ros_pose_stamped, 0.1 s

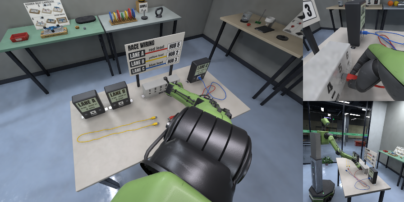R 360 -715 56, 50 -28 -82, -49 -87 0, 3, tips 12 33 124, 16 58 126, 7 45 62, -10 43 56. Base. Head -54 52. Camera 95 -62 765, 36 -50 -78, -81 -58 0
pose: {position: {x: 0.3603, y: -0.7149, z: 0.0558}, orientation: {x: 0.922, y: -0.243, z: 0.290, w: 0.077}}
gripper: {position: 0.0035}
thumb: {thumb_x: 0.0122, thumb_y: 0.0332, thumb_z: 0.1240}
index: {index_x: 0.0159, index_y: 0.0580, index_z: 0.1258}
middle: {middle_x: 0.0067, middle_y: 0.0452, middle_z: 0.0622}
ring: {ring_x: -0.0102, ring_y: 0.0432, ring_z: 0.0556}
base: {forward: 0.0000, left: 0.0000, turn_left: 0.000}
head: {pan: -0.948, tilt: 0.901}

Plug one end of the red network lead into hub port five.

pose: {position: {x: 0.3592, y: -0.7153, z: 0.0554}, orientation: {x: 0.921, y: -0.247, z: 0.290, w: 0.077}}
gripper: {position: 0.0004}
thumb: {thumb_x: 0.0128, thumb_y: 0.0402, thumb_z: 0.1225}
index: {index_x: 0.0170, index_y: 0.0496, index_z: 0.1233}
middle: {middle_x: 0.0066, middle_y: 0.0453, middle_z: 0.0622}
ring: {ring_x: -0.0102, ring_y: 0.0429, ring_z: 0.0552}
base: {forward: -0.0003, left: 0.0000, turn_left: -0.001}
